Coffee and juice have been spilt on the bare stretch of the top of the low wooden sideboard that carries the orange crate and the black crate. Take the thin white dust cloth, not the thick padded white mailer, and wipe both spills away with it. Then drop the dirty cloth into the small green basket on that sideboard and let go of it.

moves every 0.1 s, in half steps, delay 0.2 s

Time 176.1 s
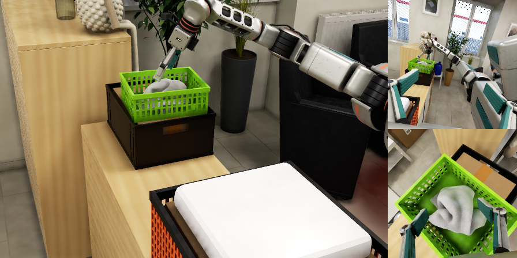C528 R480640623457590512528501596127e583616634 L626582465466507594594501534144e658653368

R533432490
R543420487500500498500
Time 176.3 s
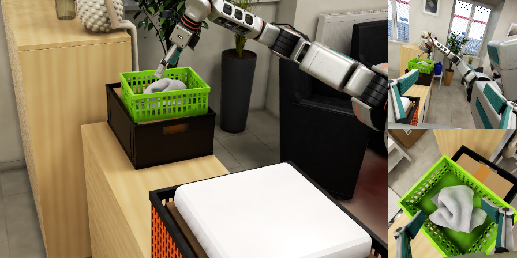C528 R481636622457590512528501596141e583614634 L626582465466507594594501534144e658653368

R558412482
R570410479
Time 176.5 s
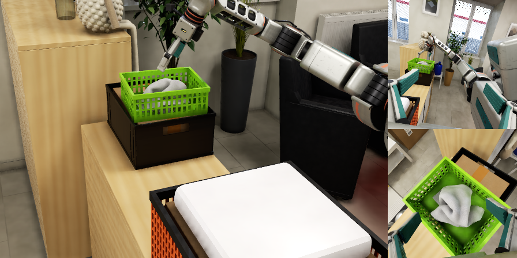C528 R485629621457590511528501596144e584612634 L626582465466507594594501534144e658653368

R574418480
R570430479500500498500
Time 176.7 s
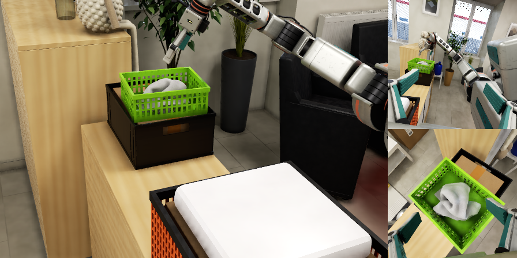C528 R491621619457590512528501596144e586608635 L626582465467507594594501534144e658653368

R556446482
R541460487500498496500
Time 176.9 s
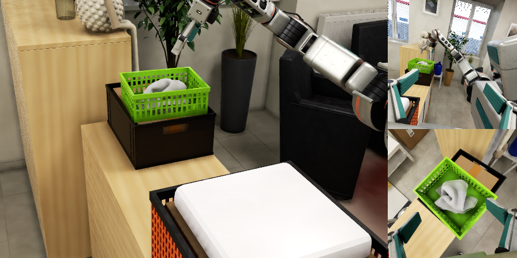C528 R497615618457590512528501596144e588606636 L626582465467507594594501534144e658653368

R525474492
hold
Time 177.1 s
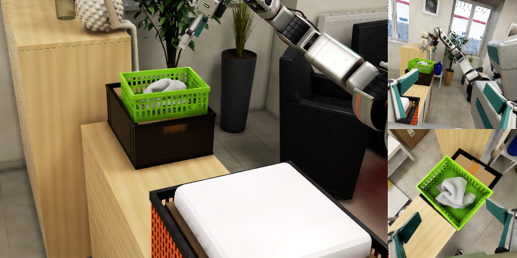C528 R502610616457590512528501596144e590604636 L626582465467507594594501534144e658653368

hold
hold
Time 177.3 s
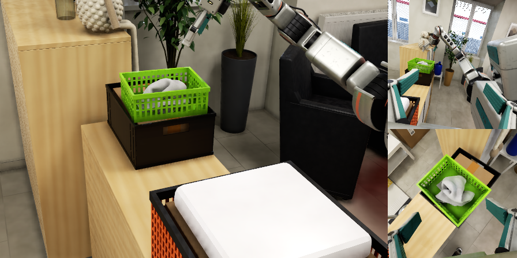C528 R503609616458590511527501596144e590603636 L626582465466507594594501534144e658653368

hold
hold
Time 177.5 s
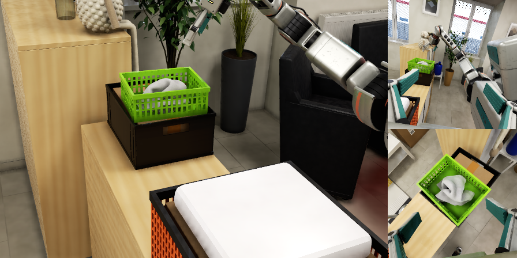C528 R503609616458590511527501596144e590603636 L626582465466507594594501534144e658653368

hold
hold
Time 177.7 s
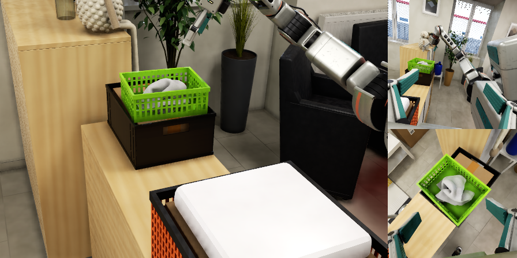C528 R503609616458590511527501596144e590603636 L626582465466507594594501534144e658653368

hold
hold
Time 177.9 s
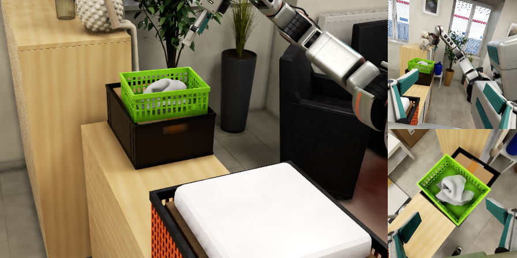C528 R503609616458590511527501596144e590603636 L626582465466507594594501534144e658653368

hold
hold
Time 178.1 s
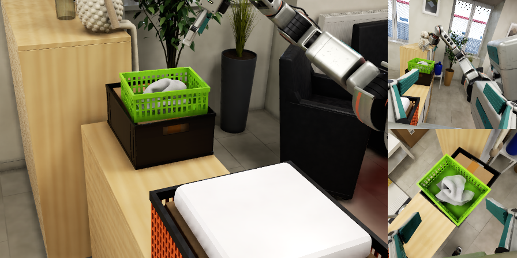C528 R503609616458590511527501596144e590603636 L626582465466507594594501534144e658653368

hold
hold
